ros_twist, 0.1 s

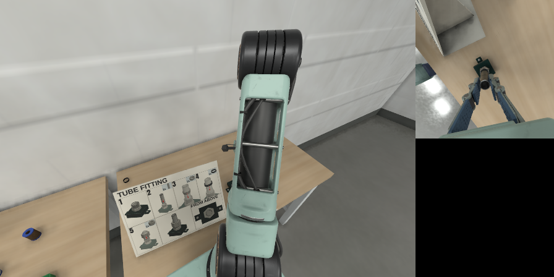R 354 -258 146, 1 0 -100, 97 -24 1, 24. Base. Camera -5 97 788, 67 -34 -66, -45 -89 0

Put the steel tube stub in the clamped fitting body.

twist: {linear: {x: -0.003, y: 0.003, z: -0.024}, angular: {x: 0.00, y: 0.00, z: 0.00}}
gripper: {position: 0.017}
cmd_vel: {linear: {x: 0.000, y: 0.000}, angular: {z: 0.00}}
